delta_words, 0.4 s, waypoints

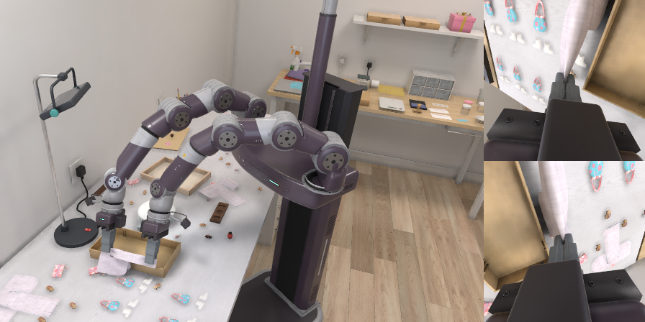R -361 891 923, -10 93 -36, -24 -37 -90, 5. L -216 892 884, -12 88 -45, 24 47 85, 6. Base. Camera 986, 4 51 86, 100 -7 0

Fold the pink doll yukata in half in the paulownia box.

R right 1 down 1 near 1 close 5 L right 1 near 1 tipaway 0 open 1 B500500500
